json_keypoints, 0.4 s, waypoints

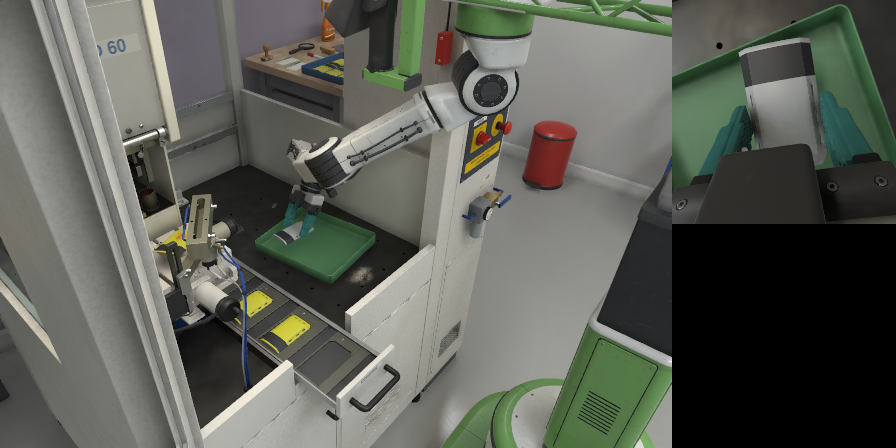R 818 83 73, 3 49 -87, 100 -7 0, 65. Camera -110 929 962, 55 -61 -57, -74 -67 0
{"arm": {"points": [814.4, 23.8, 177.7, 775.9, 86.1, 73.6, 860.7, 79.9, 73.3]}}

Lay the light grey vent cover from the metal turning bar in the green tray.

{"arm": {"points": [835.2, 7.4, 135.4, 800.5, 68.9, 30.5, 879.9, 61.9, 30.4]}}
